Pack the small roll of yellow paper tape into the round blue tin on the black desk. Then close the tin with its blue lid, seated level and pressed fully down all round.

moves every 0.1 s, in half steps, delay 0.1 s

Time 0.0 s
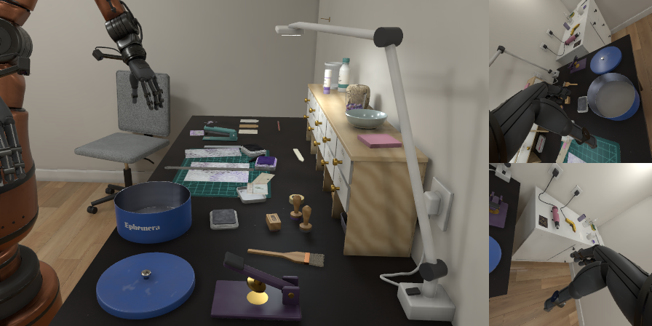C521 R416554385500600500567500426081t513490603i518589604m503590605r489590602e338469431 L435560515500600500433500574080t513510603i518411604m503411605r489410602e379449539

hold
Lm500501500
Li498500500m500516499r500509501
Li496500500m500537488r500536496
Li496500500m501546468r502553473
R500500500 Li497500500m502534463r502543457
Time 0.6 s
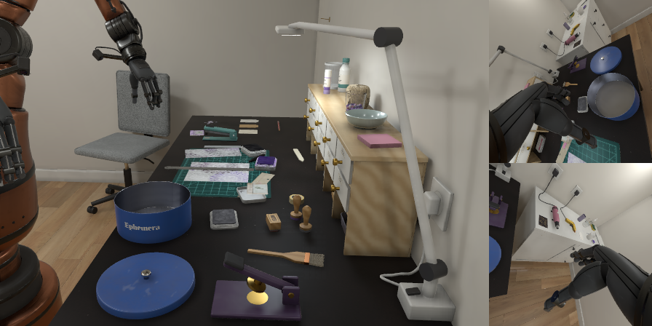C521 R416554385500600500567500426081t513490603i518589604m503590605r489590602e338469431 L435560515500600500433500574072t513510603i515411604m503439599r489436601e379449539

Lr502519463
hold
Lm500501494r500501494
Lt500499500i500501500r500500496
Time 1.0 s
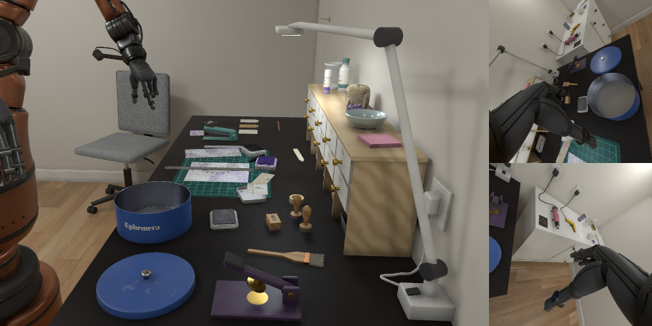C521 R417554385500600500567500426081t513490603i518589604m503590605r489590602e338469430 L435560515500600500433500574060t513511603i513411604m505463566r491467559e379450539

R502498504500496500500 L510500501496492500500t500494502i500505502m500500497
R507498511500490500500 L526502503488478499500t500478504i500521504m500500497r500500497
R514500517500484500500 L544506506484470498500t500499500i499500500m500500499r500499499
R522500522500482500500 L562508508482468498500t500505499i500494499
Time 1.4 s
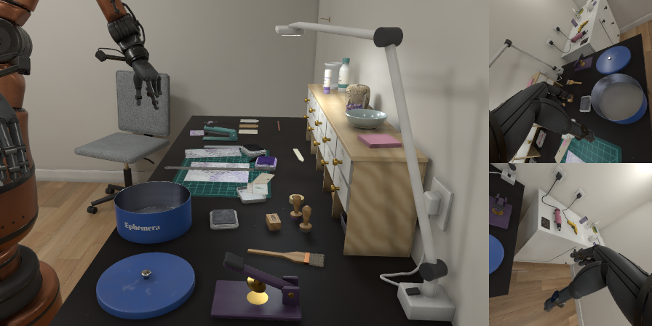C521 R418554386500600500571500430081t513490603i518589604m503590605r489590602e338469430 L438560515500600494425504567043t513499606i513423607m505463561r491467555e380450539

R526500527500484500500 L576508507482468496500m500500501
R527502531500484500500 L584510508482468496500t500505499
R529502533500484500500 L586512508482468496500
R529500533500482500500 L588512509482466498500
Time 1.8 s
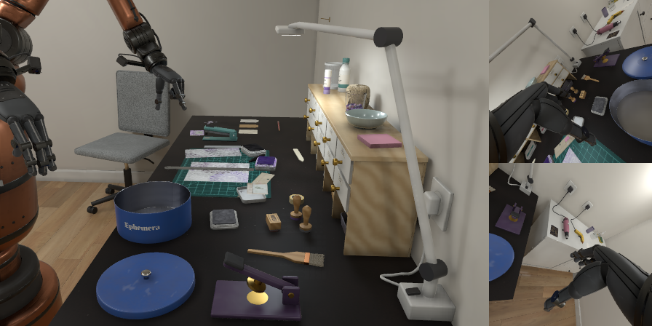C521 R423554392500600500579501439081t513490603i518589604m503590605r489590602e338471429 L455563516505598482412513546056t513508604i513415605m505463562r491466555e389456541

R529498531500482500500 L588510507484466498500
R529500531500484500500 L586510506484468496500
R529502533500484498500 L586510508482468496500
R529500533500484498500 L588510509482466496500
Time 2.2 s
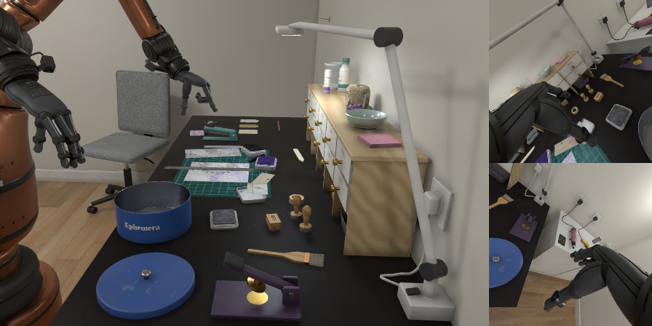C521 R430554399500600500586500450081t513490603i518589604m503590605r489590602e340473428 L474565517512595471404518521056t513508604i513415605m505463562r491466555e399463541

R529500533500484500500 L588510509482466496500
R529500531500484500500 L586510506484468496500
R529500533500482500500 L586512506484468496500
R527502533500482500500 L586512508482468496500
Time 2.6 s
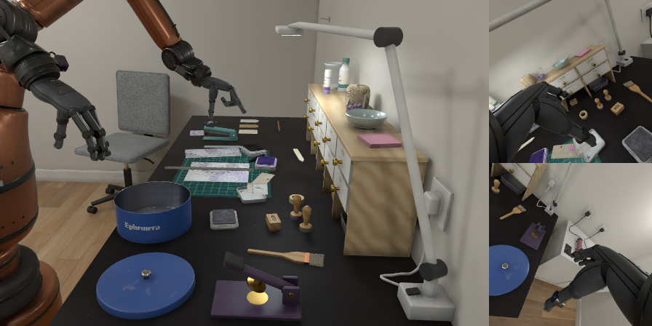C521 R436555406500600500592500461081t513490603i518589604m503590605r489590602e343477428 L493568518521591463402521495056t513508604i513415605m505463562r491466555e408472540

R527500531500484500500 L586510508482466496500
R529500533500484500500 L588510507482466496500
R529500533500482500500 L586510504484468498500
R529502533500482500500 L586512506484468498500
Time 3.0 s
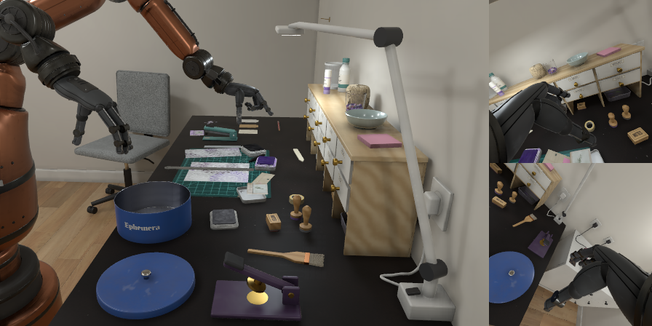C521 R442555413500600500596500473081t513490603i518589604m503590605r489590602e346481427 L512570520532585458407520469056t513508604i513415605m505463562r491466555e417483536

R529500533500484500500 L588512507484466496500
R529500531500484498500 L588512509484466496500
R525502529500484500500 L580510506482466496500
R522500524500484500500 L566508506482466496500
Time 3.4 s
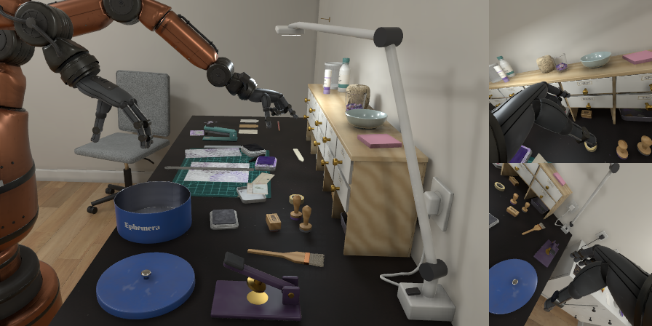C521 R449555420500600499599500485081t513490603i518589604m503590605r489590602e349487428 L531573521543579457418515445056t513508604i513415605m505463562r491466555e424498529

R516500520500488500500 L550504503484466496500
R509500511502494500500 L534502501484466496500
R505498507 L518500498488476497500
L508498497
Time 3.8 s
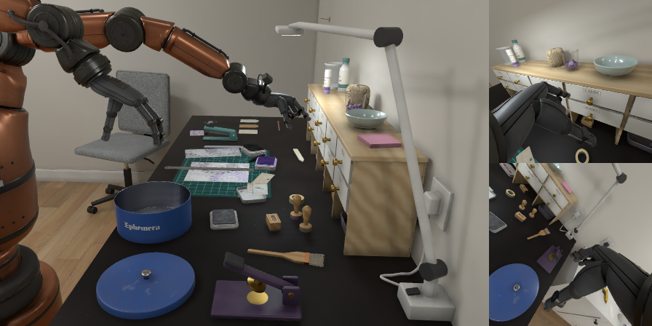C521 R452555423500600500600500492081t513490603i518589604m503590605r489590602e352492428 L541575522555573459434508426056t513508604i513415605m505463562r491466555e428513517

hold
hold
hold
hold
R498500500
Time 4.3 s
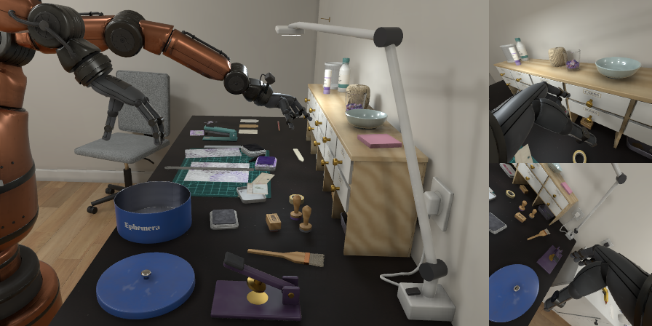C521 R452555423500600500600500492081t513490603i518589604m503590605r489590602e352493429 L542574521556572460435508424056t513508604i513415605m505463562r491466555e428515515

R498506500e498506498 L498504502e500504500
R498516500e498516498 L498514502e500516500
R500528500e498528498 L500526500e500528500
R500536500e500534500 L500538500e500538500
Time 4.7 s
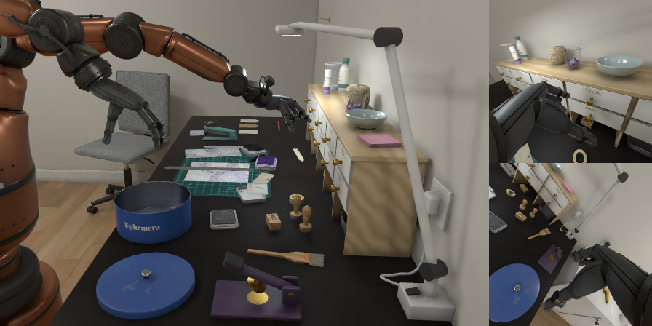C521 R452558423500600500600500492081t513490603i518589604m503590605r489590602e352494428 L542577522556572460435508424056t513508604i513415605m505463562r491466555e428516515

R500544500e500540500 L500546500e500546500
R500546502e500542500 L500546500e500546500
R500540500e500538500 L500538500e500540500
R498534500e498534500 L498534500e500534500
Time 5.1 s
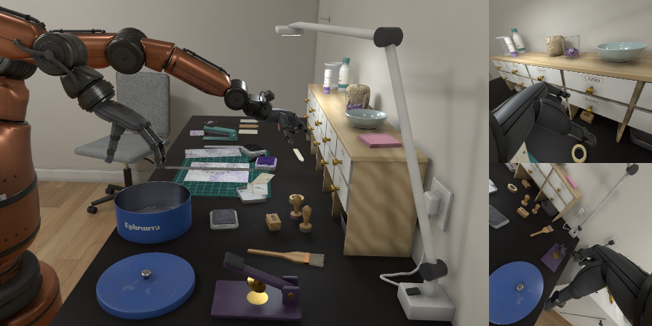C521 R452567423500600500600500492081t513490603i518589604m503590605r489590602e352502428 L542586522556572460435508424056t513508604i513415605m505463562r491466555e428526515

R498536502e498536500 L498536500e500536500
R500536500e500538500 L500534500e500538500
R500534500e500536500 L500534500e500536500
R500534500e500536500 L500536500e500536500
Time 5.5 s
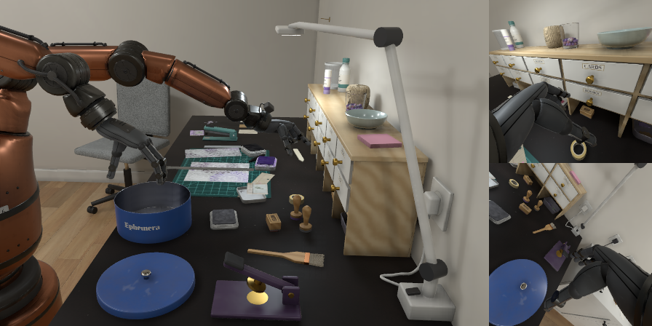C521 R452575423500600500600500492081t513490603i518589604m503590605r489590602e352510428 L542594522556572460435508424056t513508604i513415605m505463562r491466555e428533515

R500534500e500536500 L498536500e500536500
R500536500e500536500 L500534502e500536500
R498534500e498534500 L500532500e500534500
R498532500e498534500 L500532500e500534500
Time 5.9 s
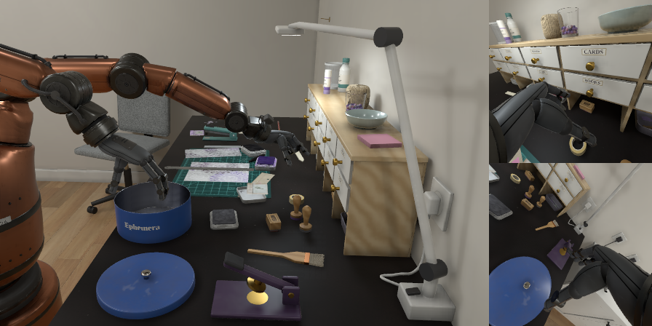C521 R452583423500600500600500492081t513490603i518589604m503590605r489590602e353518428 L542602522556572460435508424056t513508604i513415605m505463562r491466555e428541515

R500536500e500538500 L498538500e500538500
R500534502e500536500 L498534500e500534500
R500536500e498536500 L500534500e500536500
R498534500e498536500 L500532500e500536500
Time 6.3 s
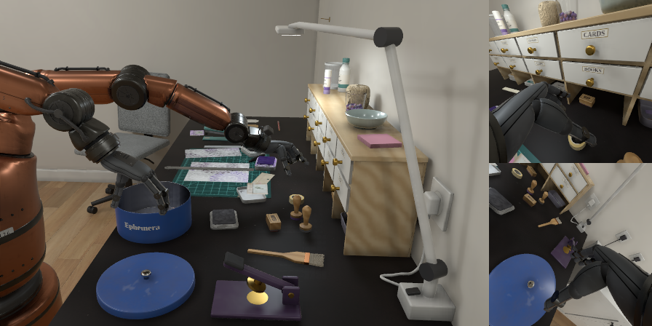C521 R452591423500600500600500492081t513490603i518589604m503590605r489590602e352526428 L542610522556572460435508424056t513508604i513415605m505463562r491466555e428549515

R500538500e500538500 L500538502e500538500
R500534500e500534500 L500534500e500534500
R500530500e500530500 L500530500e500532500
R498528500e498530500 L498528500e500530500
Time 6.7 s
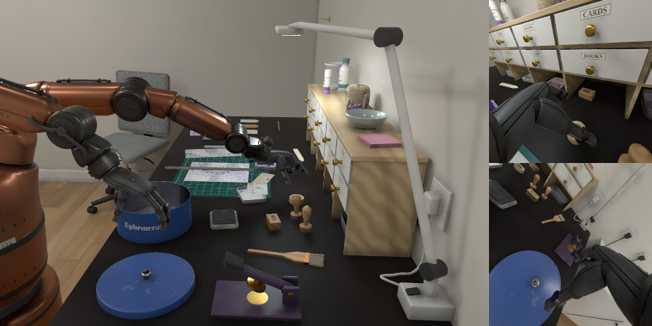C521 R452598423500600500600500492081t513490603i518589604m503590605r489590602e352534428 L542617522556572460435508424056t513508604i513415605m505463562r491466555e428557515

R498532500e498534502 L498532500e500532500
R500532500e498536502 L500532500e500534500
R500526500e498534500 L500526500e500530500
R500516500e498522500 L500514500e500518500
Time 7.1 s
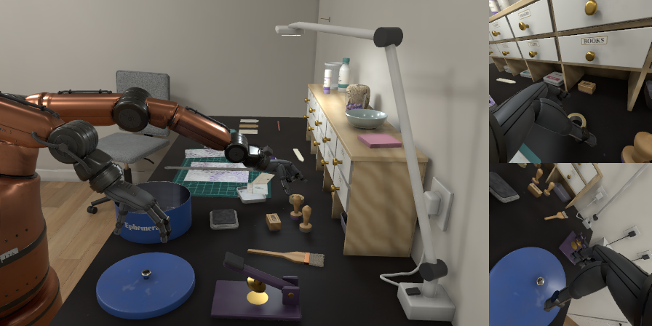C521 R452605423500600500600500492081t513490603i518589604m503590605r489590602e352541428 L542624522556572460435508424056t513508604i513415605m505463562r491466555e428564515

Re498510502
hold
hold
hold
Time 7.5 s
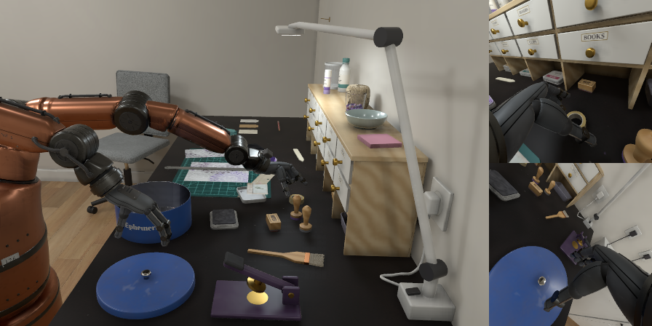C521 R452606423500600500600500492081t513490603i518589604m503590605r489590602e352544428 L542625522556572460435508424056t513508604i513415605m505463562r491466555e428566515

hold
L498502502t500493500i500504500
L498506504i500504500
L498508504t500495500i500503500
L495510506i500499499
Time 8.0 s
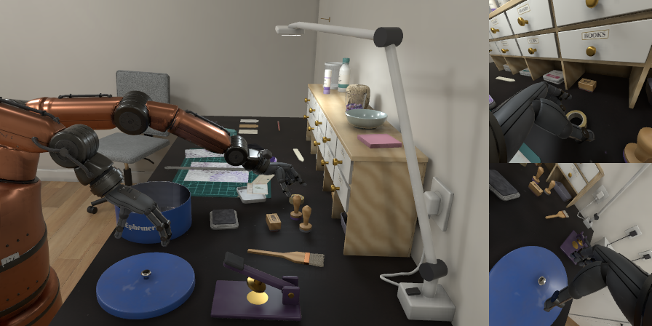C521 R452607423500600500600500492081t513490603i518589604m503590605r489590602e352544428 L542626522556572460435508424047t513502604i513421607m505463562r491466555e428566515

L495510506i500497498
L498508504i500497498
L498510502t500494501i500498500
L498510502t500480501i500512501m500500498r500500498
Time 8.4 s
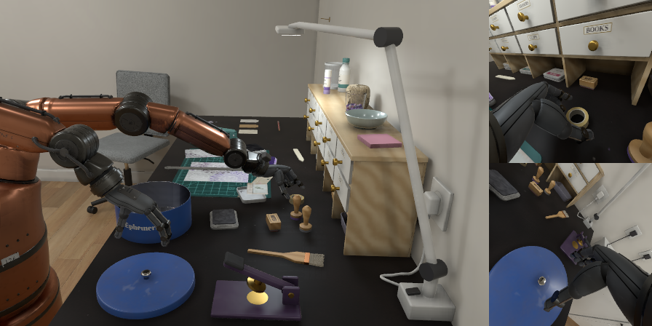C521 R452607423500600500600500492081t513490603i518589604m503590605r489590602e352544428 L541628523556572460435508424046t513501604i513423607m505463562r491466555e428567516

L500510500t500501500i500497498m500500501r500501500
L500510500m500500501
L500512500m500500501r500500501
L500512500
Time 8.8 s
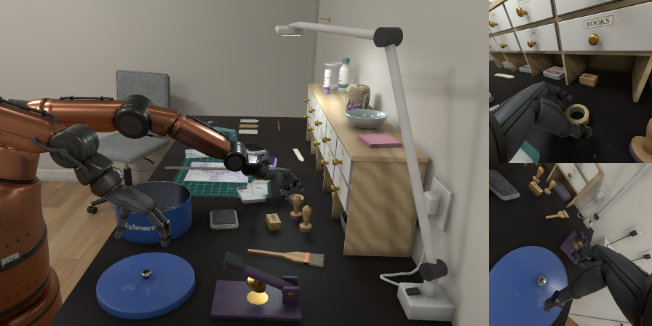C521 R452607423500600500600500492081t513490603i518589604m503590605r489590602e352544428 L541631523556572460435508424043t513499605i513422606m505464563r491467555e428569516

L500510500
L498510500
L498510500
L500512500
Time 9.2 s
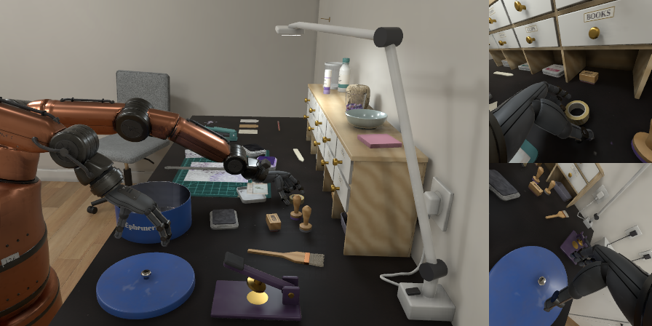C521 R452607423500600500600500492081t513490603i518589604m503590605r489590602e352544428 L541633523556572460435508424047t513502605i513420605m505463562r491466555e428571516

L500498500
hold
hold
hold
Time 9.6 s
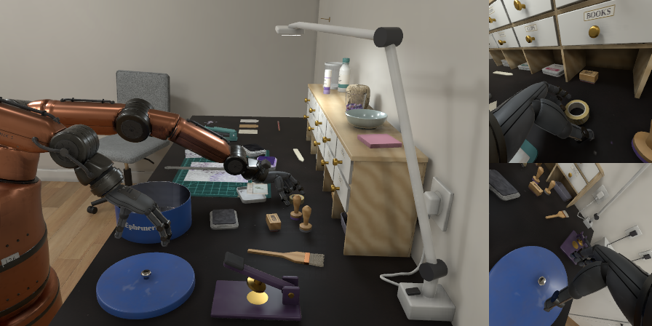C521 R452607423500600500600500492081t513490603i518589604m503590605r489590602e352544428 L541634523556572460435508424047t513502605i513420605m505463562r491466555e428572516

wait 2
Lt500498500i500504500
Lt500495500i500506500
Li500506500
Lt500496500i500506500
Lt500496500i500506500
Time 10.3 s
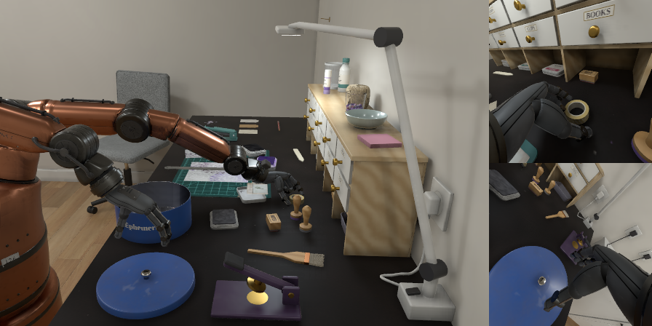C521 R452607423500600500600500492081t513490603i518589604m503590605r489590602e352544428 L541634523556572460435508424040t513497605i513426605m505463562r491466555e428572516

Lt500496500i500506500
Lt500496500i500506500
Lt500496500i500505500
Lt500496500i500505500
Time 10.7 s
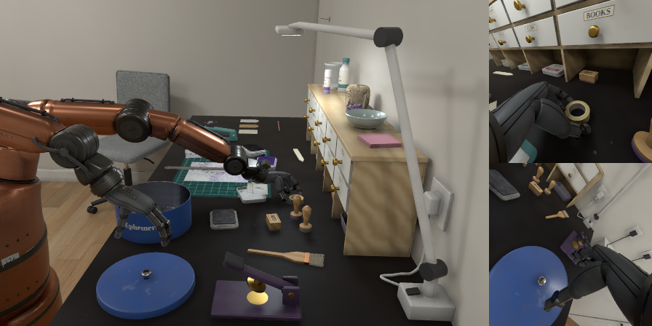C521 R452607423500600500600500492081t513490603i518589604m503590605r489590602e352544428 L541634523556572460435508424032t513493605i513433605m505463562r491466555e428572516

Lt500496500i500505500
Lt500496500
Lt500498500i500501500
Lt500491499i500508499m500500498r500500499
Lt501485498i501514497m500500497r500500497
Lt501483497i502517496
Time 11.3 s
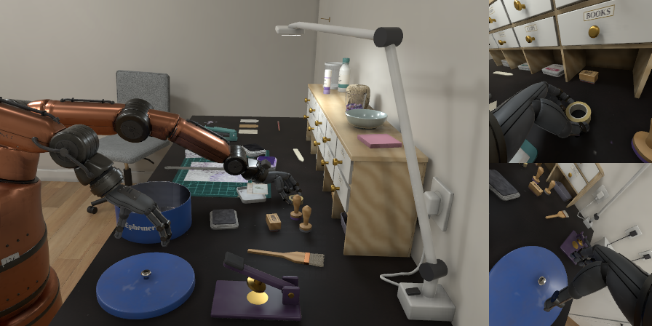C521 R452607423500600500600500492081t513490603i518589604m503590605r489590602e352544428 L541634523556572460435508424027t513489605i513437605m505463562r491466555e428572516

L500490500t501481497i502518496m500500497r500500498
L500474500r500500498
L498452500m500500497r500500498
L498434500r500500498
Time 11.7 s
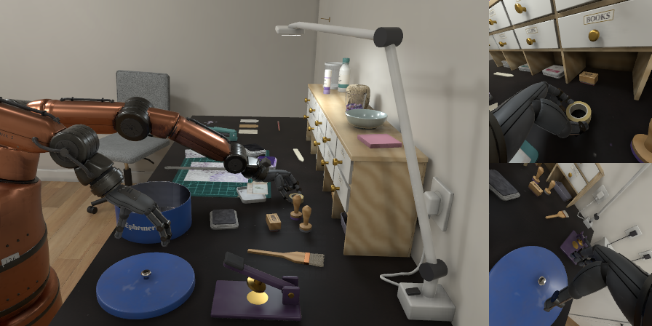C521 R452607423500600500600500492081t513490603i518589604m503590605r489590602e352544428 L541631523556572460435508424024t513488604i512438605m505463558r491466552e428570516

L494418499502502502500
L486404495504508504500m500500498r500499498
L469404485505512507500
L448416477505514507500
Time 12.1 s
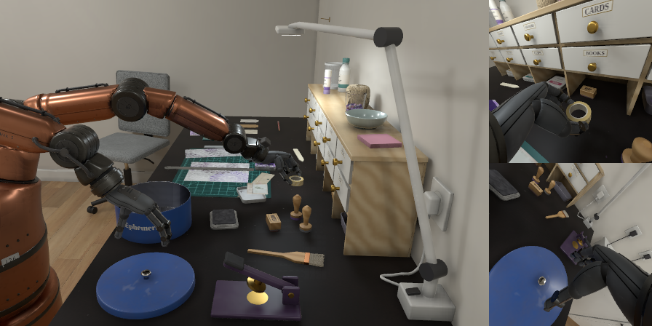C521 R452607423500600500600500492081t513490603i518589604m503590605r489590602e352544428 L540615522554574459434508426024t513488604i512438605m505463556r491466550e426554516

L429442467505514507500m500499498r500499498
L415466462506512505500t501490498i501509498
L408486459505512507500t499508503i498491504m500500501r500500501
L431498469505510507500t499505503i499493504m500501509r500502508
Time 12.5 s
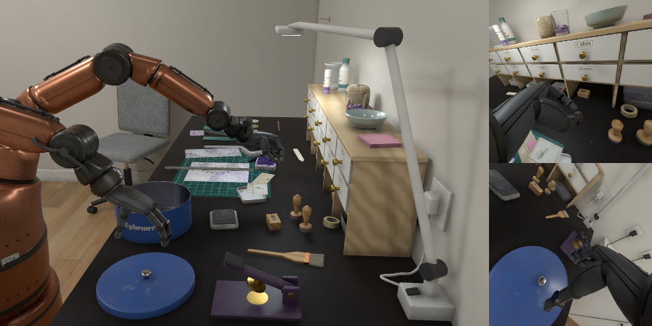C521 R452607423500600500600500492081t513490603i518589604m503590605r489590602e352544428 L525601516547577458426509433000t514470602i515456601m505463553r491464548e417532515

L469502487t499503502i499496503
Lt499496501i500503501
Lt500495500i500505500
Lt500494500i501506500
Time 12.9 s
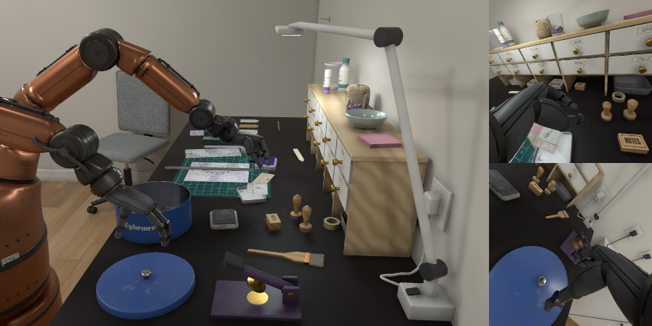C521 R452607423500600500600500492081t513490603i518589604m503590605r489590602e352544428 L516601511543580458423508436004t513473605i513450606m505464562r491466555e412525513

L498500498t500502500i500501500
R491496491 L498506484498490500500t500512500i499486499
R480492480 L495514467496480502500i499484500
R467488465 L492518443496476502500i499488499
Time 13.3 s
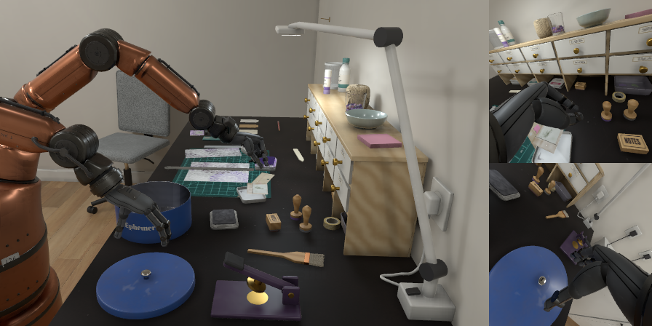C521 R451606423500600500600500492081t513490603i518589604m503590605r489590602e352543428 L516602511544579458425508434003t513474605i513451607m505464562r491466556e412525510

R458486458 L489522429496474500500i500495499
R450482453 L488524418496474500500
R447482447 L489528412496474500500
R445480446 L489528408496474500500
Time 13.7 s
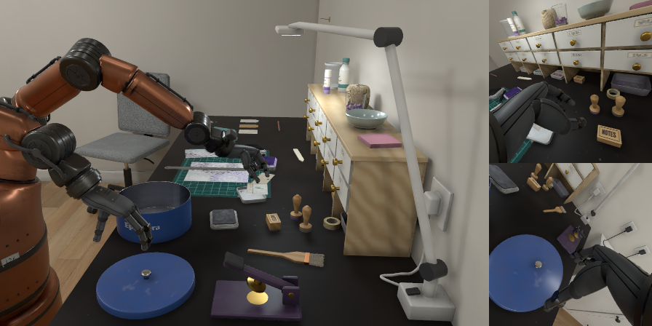C521 R443604414500600500600500492081t513490603i518589604m503590605r489590602e344536421 L514607497551579464438504422017t513482605i513440605m505464562r491466556e409533485

R447480447 L489530406496476500500
R454482455 L489528406494476499500
R461488464 L489530408494474499500
R472490475 L489536410496474500500
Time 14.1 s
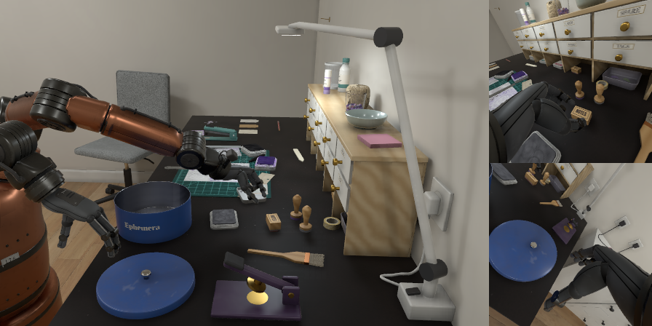C521 R432600403500600500600500492081t513490603i518589604m503590605r489590602e335530414 L512613477557577471454501411018t513482605i513439605m505464562r491466556e401553461

R484492482 L490542415496476500500
R493496491 L493542429496476500500
R496498498 L495540445496476502500
L496532463496484502500
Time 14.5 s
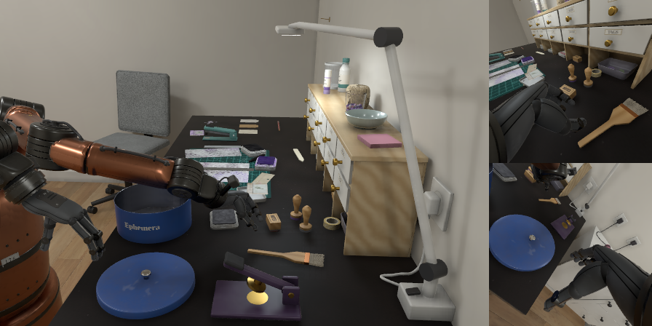C521 R428598399500600500600500492081t513490603i518589604m503590605r489590602e331529411 L510621459561576480471499404018t513482605i513439605m505464562r491466556e399572456

L498524476498494500500
L499512488
hold
hold
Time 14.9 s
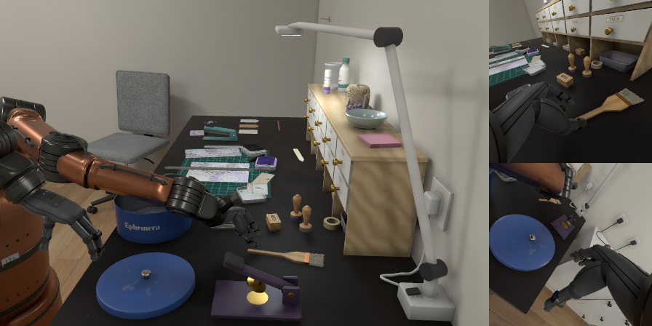C521 R428598399500600500600500492081t513490603i518589604m503590605r489590602e331529411 L509627453562576484478497403018t513482605i513439605m505464562r491466556e402579459

L500498500
hold
Lt500501500i500499500
Lt500506501i499492501
Lt500516501i499483501
Lt500523499i500478499
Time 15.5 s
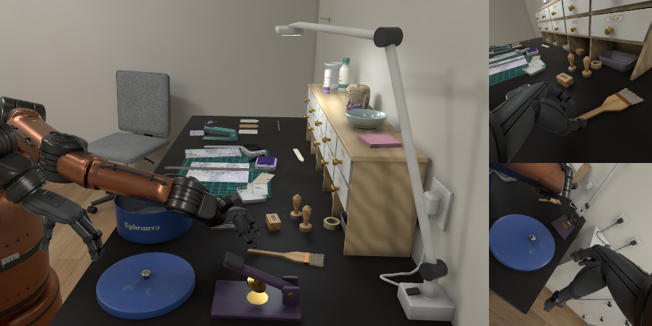C521 R428598399500600500600500492081t513490603i518589604m503590605r489590602e331529411 L509627453562576483478497403021t513484605i513437606m505464562r491466556e402578459

Lt500522498i501480498
hold
hold
hold
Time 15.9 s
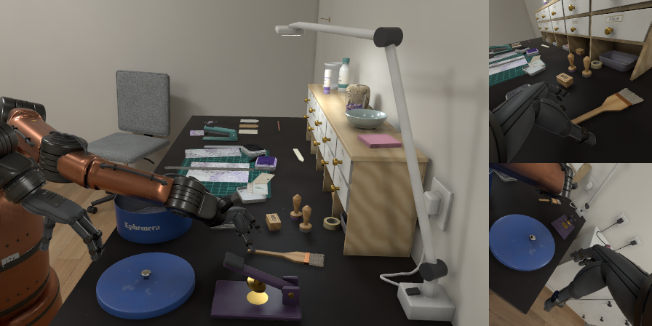C521 R428598399500600500600500492081t513490603i518589604m503590605r489590602e331529411 L509627453562576483478497403058t512509604i513413604m505464562r491466556e402578459

hold
L500502500502504504500t500494501i499505501
L500504500503506508500t500489498i499514495
L500506500505508509500t500486492i500517489
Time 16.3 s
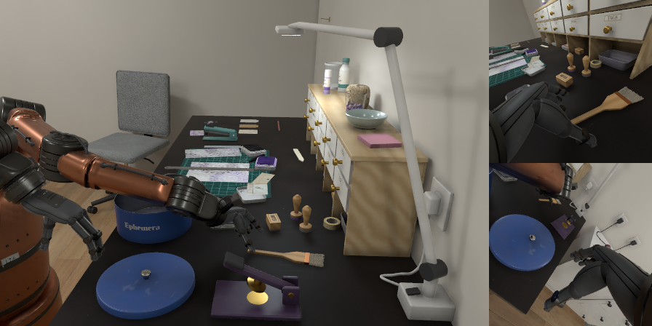C521 R428598399500600500600500492081t513490603i518589604m503590605r489590602e331529411 L509628453560578483476497403055t513507604i513415604m505464562r491466556e402578459

L500508500505508509500t500487487i500513487
L500510500505508511500t500490489i501509492
L500512502505508511500t501489493i501510497
L500512500505510511500t501489498i501505500
